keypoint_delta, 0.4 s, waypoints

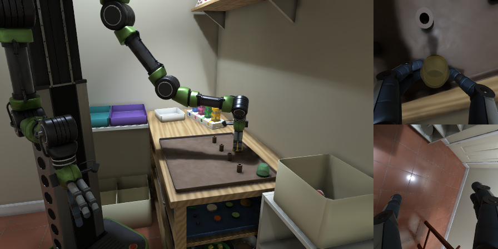R -267 442 553, 46 73 -50, 50 -68 -54, 126, tips 0 -75 146, 12 74 147, -12 74 147. L 260 515 1185, 0 100 0, 24 0 97, 44, tips 0 31 145, 12 -31 146, -12 -31 147. Base. Camera 1350, 0 32 95, 100 0 0

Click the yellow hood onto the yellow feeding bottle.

Ri500500500m500500500 L500480501497500485504500514t500486496i500513497m500513497 B500500500
